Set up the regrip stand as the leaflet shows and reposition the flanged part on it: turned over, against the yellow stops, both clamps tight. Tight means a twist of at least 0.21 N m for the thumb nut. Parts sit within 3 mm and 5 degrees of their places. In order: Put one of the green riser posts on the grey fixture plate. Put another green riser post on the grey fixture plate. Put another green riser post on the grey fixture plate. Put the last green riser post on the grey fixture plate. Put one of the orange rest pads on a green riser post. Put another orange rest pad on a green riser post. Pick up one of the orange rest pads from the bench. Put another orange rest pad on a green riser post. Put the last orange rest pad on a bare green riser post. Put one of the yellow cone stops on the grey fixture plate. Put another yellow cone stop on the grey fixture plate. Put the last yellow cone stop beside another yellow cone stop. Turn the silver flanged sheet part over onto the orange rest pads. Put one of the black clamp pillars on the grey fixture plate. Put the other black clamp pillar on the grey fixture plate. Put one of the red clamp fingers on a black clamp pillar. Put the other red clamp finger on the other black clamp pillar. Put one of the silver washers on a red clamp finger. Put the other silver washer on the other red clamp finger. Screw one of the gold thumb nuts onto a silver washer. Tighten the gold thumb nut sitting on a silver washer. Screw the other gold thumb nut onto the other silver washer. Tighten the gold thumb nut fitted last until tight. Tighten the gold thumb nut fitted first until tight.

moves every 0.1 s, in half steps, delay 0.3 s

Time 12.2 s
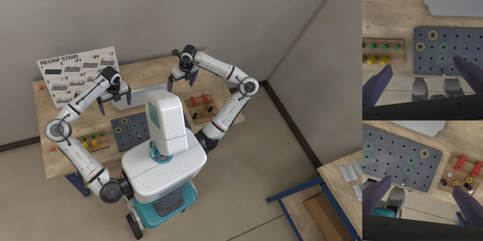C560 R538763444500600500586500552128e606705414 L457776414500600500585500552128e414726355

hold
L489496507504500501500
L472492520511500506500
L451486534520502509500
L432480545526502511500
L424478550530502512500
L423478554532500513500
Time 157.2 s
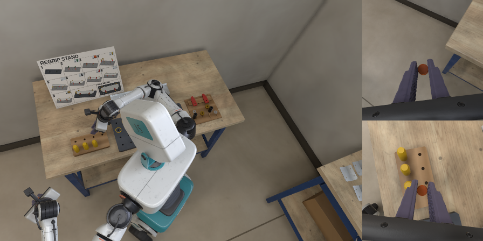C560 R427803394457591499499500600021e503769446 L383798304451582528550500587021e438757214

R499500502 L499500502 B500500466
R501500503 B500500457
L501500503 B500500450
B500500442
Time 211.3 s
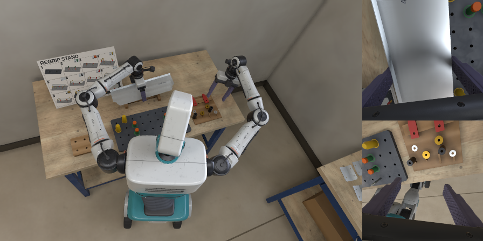C560 R592783449478595479597521492090e631741395 L485805464513599506536501407111e427750407

R465476484480520516503 L536454474506508475500
R465478484482520517500 L539456473506508475500
R465480484482520517503 L539456473506508475500
R467478485480520516500 L538456475506508475500
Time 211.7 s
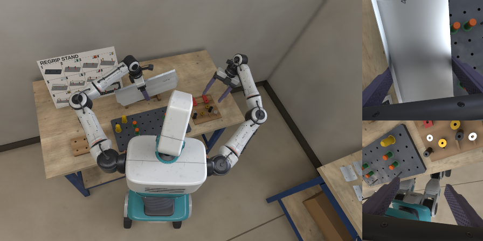C560 R585778446462588470592530474096e629741397 L493794459530595509531499405111e421749403

R467478485479520518500 L536458474506510475500
R467478487479520518500 L536458474506510475500
R467478487480520516506 L538456475506508475500
R464476488480520516500 L536458476506508475500
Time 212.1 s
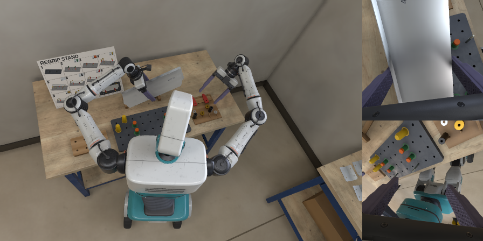C560 R577774443447577464582536455099e629743397 L501785453548587511525499403111e415751400

R466476488480520516500 L533460477506508475500
R467476487480520516500 L528464480506508475500e484512486
R467476487482520517505e523510480 L523466480506508475500
R466476488481520519500 L523468480505506474500
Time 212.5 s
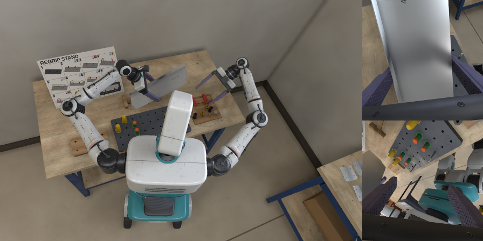C560 R570768440432564463569537438105e632746395 L509777448564576511518499402111e412754397

R468476489479520518503 L523470482503506473500
R468476489480520516500 L523474482503506473500
R468474489480520516503 L521472482503504473500
R468474489480520516500 L522472480502504475500
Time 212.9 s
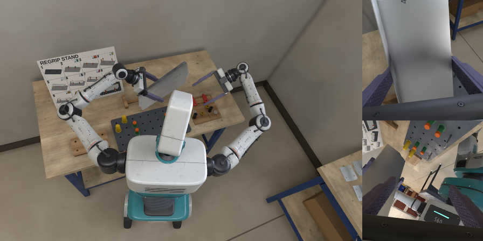C560 R562763438420549466554535423113e637749392 L515770443578562510513500401111e408757394

R467476491482520517503 L523474480500506475500
R467478491481520519500 L520478484501506473500
R467476491479520518503 L516478484503504473500
R469476492480520516500 L514478484503504473500
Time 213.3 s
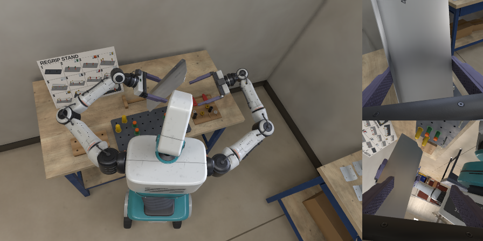C560 R555758436410534473537528411119e641752387 L520764440589545508509499400111e406764392

R468476494482520517503 L514478484503506473500
R470478494482520517500 L515478486503506473500
R471478492480520516500 L515478488503504473500
R473478493482518515500 L512480489502504475500
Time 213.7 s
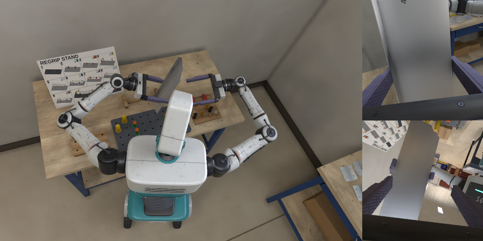C560 R548753434403518484520517403125e646755380 L523760436596526505505499400111e405771389

R477482494485516514503 L510482489501504479500e508530496
R482488496488512511500e510498482 L508486490501504485500
R489490496491508508500 L506490494499502489500
hold
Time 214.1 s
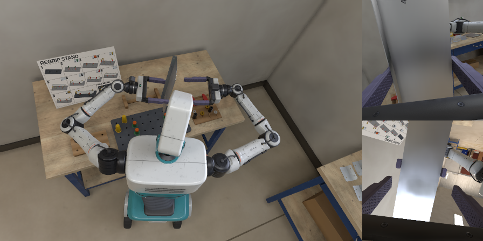C560 R541748433400505496504505400128e650757374 L526755434600507501501500400111e407781387

R499500497 L501498498501500498500
R500500500500500500500
hold
R498500499
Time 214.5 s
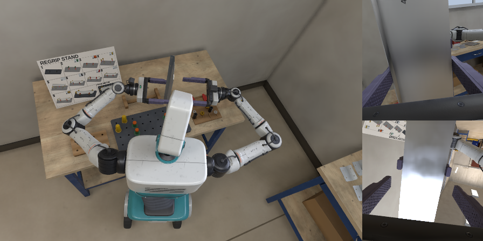C560 R539747432400500501499500400128e651757372 L527754433600500500500500400111e408784387

R490498499
R481496500
R472494501
R464494500501498503500
R460496499
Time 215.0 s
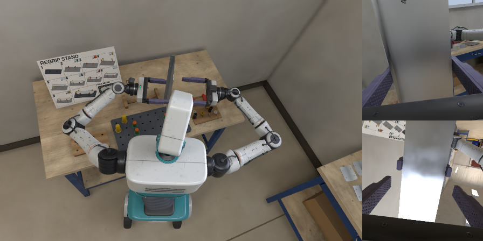C560 R538746432400500501499500400128e651757372 L527754433600500500500500400111e408784387

R460498499
R460498499
R460500499
R462500500
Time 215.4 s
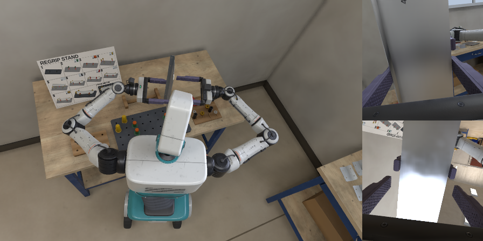C560 R530746433400499500500500400128e648757377 L527754433600501500500500400111e408784387

R468500500
R475498498
R484498499
hold
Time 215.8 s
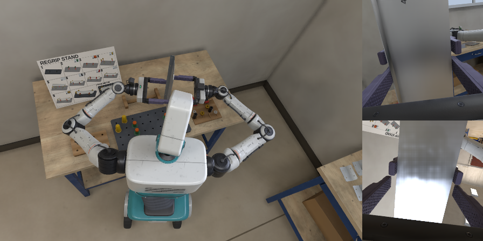C560 R522745433400499500500500400128e645757382 L527754433600501500500500400111e408784387

R498500499
hold
hold
R500500500500500500460
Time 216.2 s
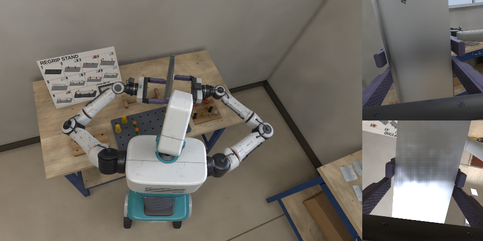C560 R519745433400499500500500400128e643757385 L527754433600500500500500400111e408784387

R500500500500500500460
R500500500500500500460
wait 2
R502500501500502500460
R502500501500500500490
R501500503500500500490e502492501
R499500502500500500490
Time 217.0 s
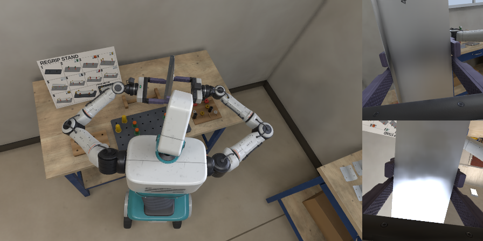C560 R518745432400499500500500400111e643757385 L527754433600500500500500400111e408784387

R500498500
hold
hold
hold
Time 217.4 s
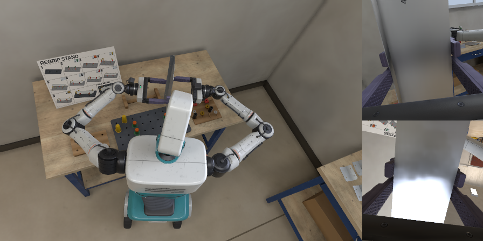C560 R518745432400499500500500400111e643756385 L527754433600501501501500400111e408784387

hold
hold
L501500498500502500517
hold
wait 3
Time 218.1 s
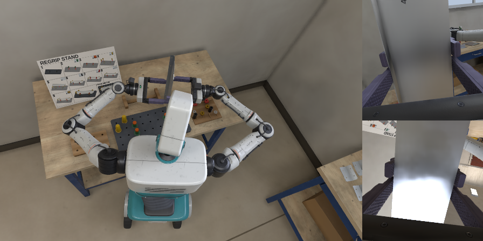C560 R519745432400499500500500400111e643756385 L527754433600500500500500400111e408784387

hold
hold
hold
L479500499
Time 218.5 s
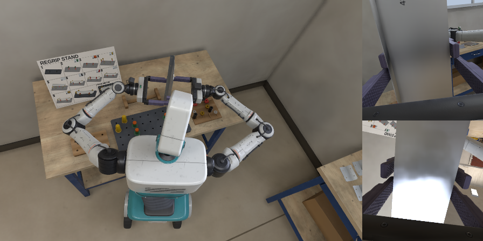C560 R519746433400499500500500400111e643756385 L527754432600500500500500400128e408784387

L454500497
L433500498
L423500497500498500500
L420506500497492508500e454478449
L423510502495486515500
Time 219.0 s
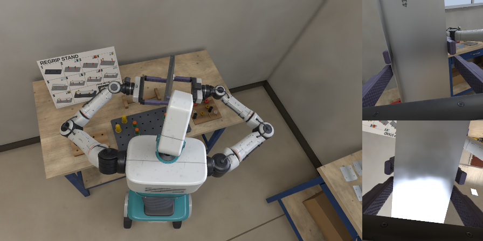C560 R519745433400499500500500400111e643756385 L521754432600500500500500400128e406784384

L426514500491480520500
L430518502490478522500
L435518499490476524500
L439518498489476526500
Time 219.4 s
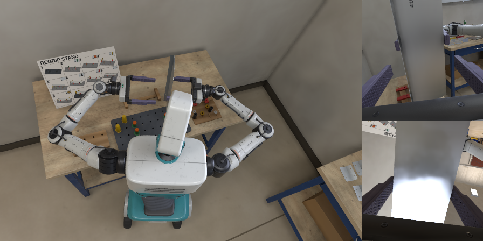C560 R519745433400499500500500400111e643756385 L505755433600506506506498400128e396780373

L437518500489476526500
R500500500501500498500 L434522501490476524500
R496506499503500492500 L435522499490476524500
R493512496503498486500 L435520499490476524500
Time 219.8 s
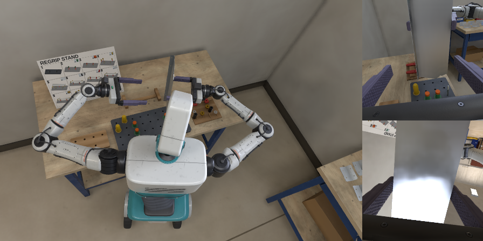C560 R519745433400499500500500400111e643756385 L491759433594525523525493403128e387769359

R489520494501496479500 L435518499490476524500
R487526496503494473500 L434520497489476526500
R487528496503494472500 L435520497489476526500
R491528495504494470500 L440520497490476524500
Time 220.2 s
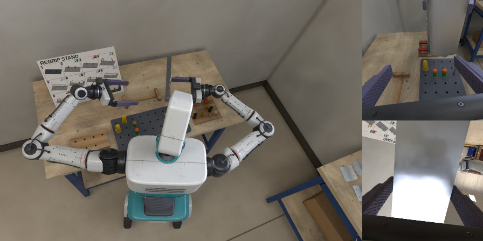C560 R518748432400507499501501400111e642754385 L474764433581545538546492412128e384759347

R491528495504494470500 L443518493490476524500
R489528494503494472500 L446518492488476523500
R488530492503494472500 L448518491485474518500
R487532494504494470500e468452514 L451520490481474513500
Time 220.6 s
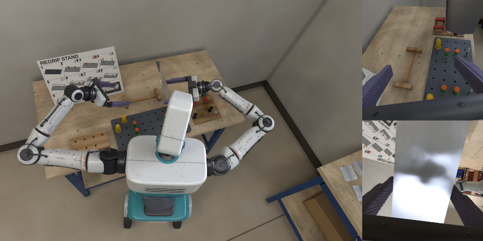C560 R515754431405530495506502400111e639745388 L460768432562562547563496422128e383754340

R487534494504494470500 L456522487478474508500
R487534496503496472500 L458524486479472506500
R487536494503496472500 L460526487479470506500
R489534494503494472500 L463526485479472506500
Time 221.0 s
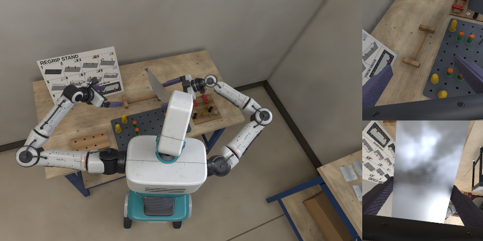C560 R512761430415551491511502401111e632735392 L449772430545575549577496437128e383752338

R489534494506492470500 L465526484477472505500
R491534497508492471500 L465524484478472503500
R491536495508492471500e446462509 L463524483478472503500
R492538493507492473500 L464522482477472505500
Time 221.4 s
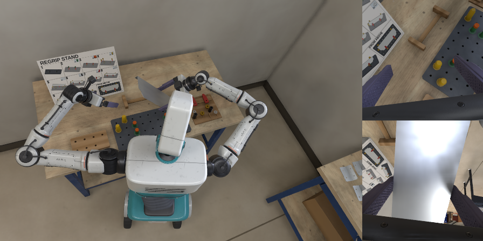C560 R510770428429569489516500401111e623727396 L441778427531584545589490456128e383752339

R490544492509492473500 L467522480479472506500
R487550494510492472500 L467522480479472506500
R485550493510490472500 L467524480477472505500
R485550495508490471500 L465524484477472505500
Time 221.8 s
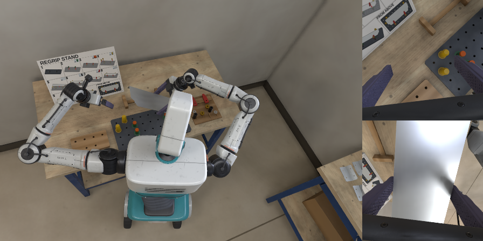C560 R507779427447584489522501402111e611719399 L433783423520591536597488478128e383755343

R485548495507492473500 L468524481477472505500
R485548493509492473500e422484501 L469522479479472506500
R485550493510492472500 L467522478479472506500e499502508
R489554494510492472500 L467520480480472504500
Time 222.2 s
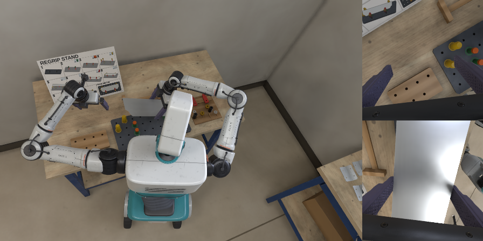C560 R504790426467594491529501404111e596715402 L425788419510597523599489502128e384758347

R497558497508496475500 L470520482480474504500
R501560498509498480500 L476518483482476504500
R503558499507500485500 L483512488486482504500
R503552499506500489500 L488508492491488501500
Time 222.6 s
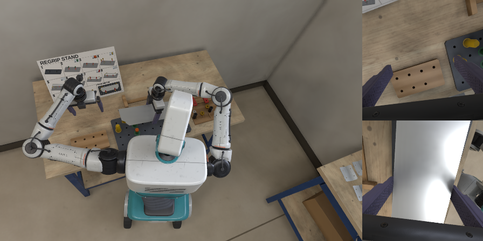C560 R501803425489599496535500406111e578713403 L418792415503600509597495524128e384759350

R504538501 L493504496
R502526501501500498500
hold
R500502500
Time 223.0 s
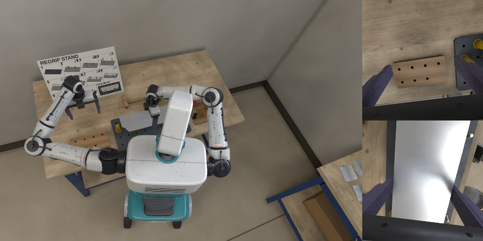C560 R502815424499600500535500406111e568717403 L415795413501600500593499536128e384760352

hold
R501498498
hold
R499502502
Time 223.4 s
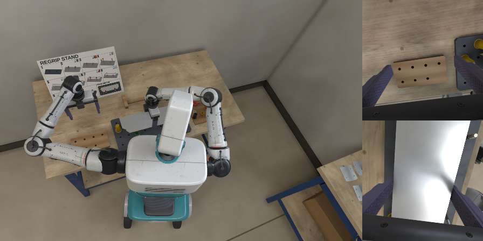C560 R502818425499600500535500406111e567719404 L415795413501600500593499536128e384760352

R499510504501498498500
R497518501
R497524501503498499500
R497526503
R497524501
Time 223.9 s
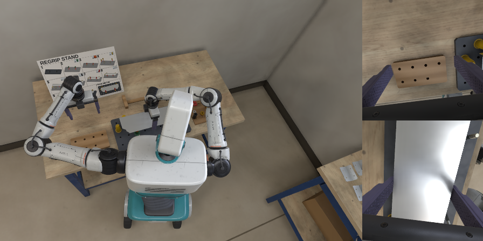C560 R502819425500600500535500406111e566720405 L415795413501600500593499536128e384760352

R499518502
R499510502
hold
hold
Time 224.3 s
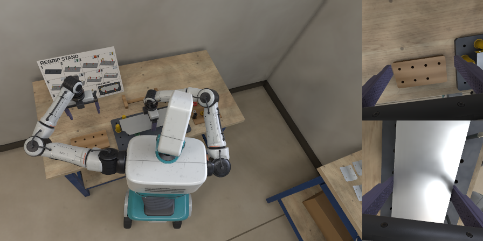C560 R501825425500600501536500407111e564723406 L415795413501600500593499536128e384760352

hold
hold
hold
hold
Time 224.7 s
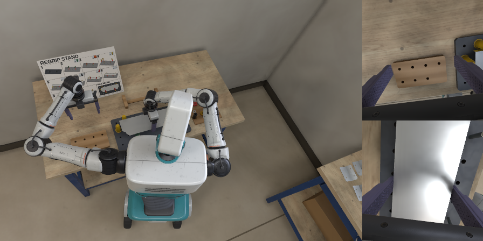C560 R501827425500600501536501407111e564724406 L415795413501600500593499536128e384760352

hold
R500494500
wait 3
R500498500
R500500500500500500500
R498502499
hold
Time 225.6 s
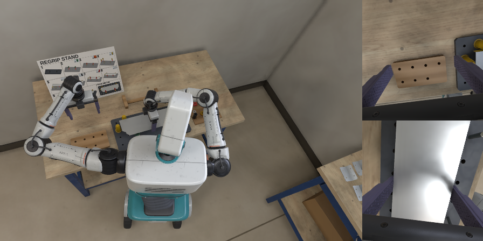C560 R501827425500600501536501407111e564723406 L415795413501600500593499536128e384760352

R498500499
R497500501500500500500
R497500501
R497500503
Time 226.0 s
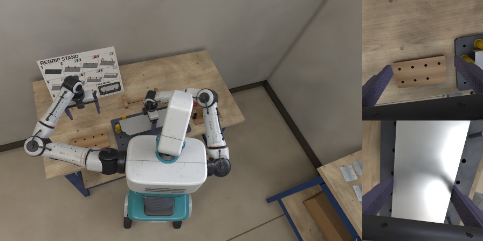C560 R501827425500600500536500407111e564724406 L415795413501600500593499536128e384760352

hold
hold
hold
hold
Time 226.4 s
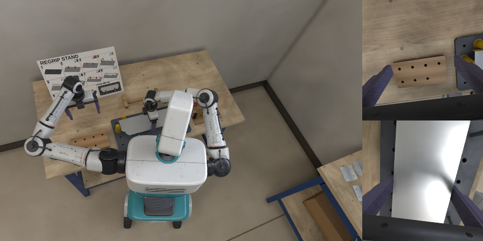C560 R500827425499600500536500407111e564724406 L415795413501600500593499536128e384760352

hold
hold
hold
R499500502
R500500500
hold
R501500498
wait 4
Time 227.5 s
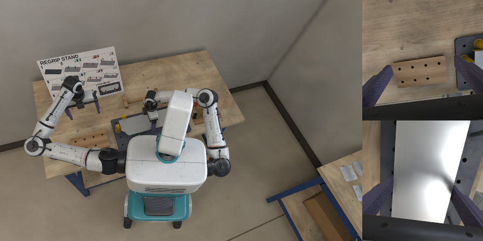C560 R500827425499600500536500407111e564724406 L415795413501600500593499536128e384760352

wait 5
R501502498
hold
hold
R501500498500498500500
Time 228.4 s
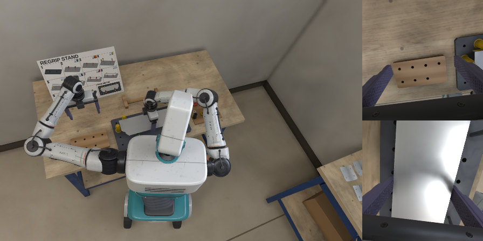C560 R500827425499600500536500407111e564724406 L415795413501600500593499536128e384760352

hold
R500498500
hold
R498496499
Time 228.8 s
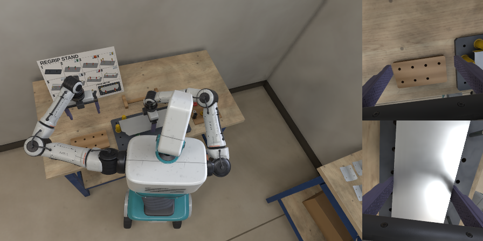C560 R500827425499600500536500407111e564724406 L415795413501600500593499536128e384760352

R496496501
hold
hold
hold
hold
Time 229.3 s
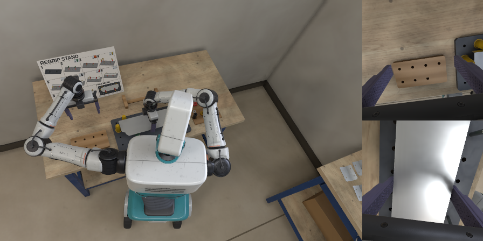C560 R500827425499600500536500407111e564724406 L415795413501600500593499536128e384760352

hold
hold
R500498500500500500500
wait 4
R500496500
hold
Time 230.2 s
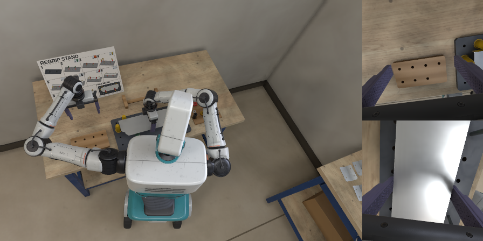C560 R500827425499600500536500407111e564724406 L415795413501600500593499536128e384760352

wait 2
R500498500
R500500500
hold
R502502501
R502502501
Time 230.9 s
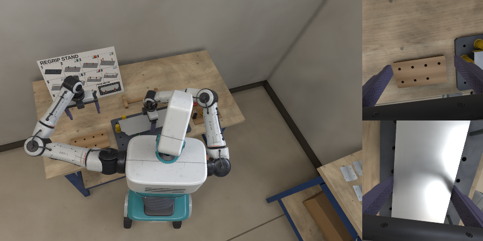C560 R500827425499600500536500407111e564724406 L415795413501600500593499536128e384760352

hold
hold
hold
hold
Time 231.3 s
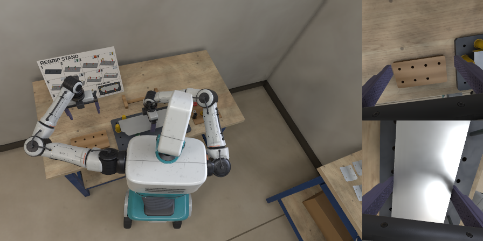C560 R500827425499600500536500407111e564724406 L415795413501600500593499536128e384760352

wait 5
R500504500499500502517
hold
hold
hold
hold
R500498500500500500500
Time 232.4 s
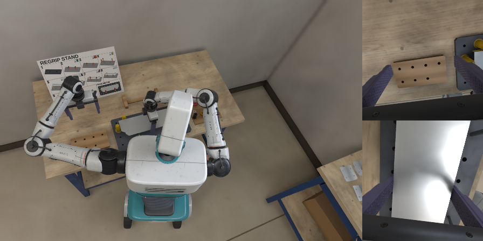C560 R500828425499600500536500407121e564724406 L415795413501600500593499536128e384760352

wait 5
R498502499
hold
hold
hold
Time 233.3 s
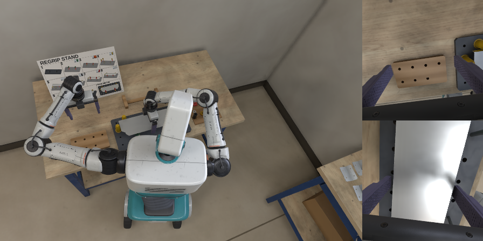C560 R500828425499600500536500407128e564724407 L415795413501600500593499536128e384760352

R501480498e501486492
R501458498
R502438501
R504430501500498500497 L500500500
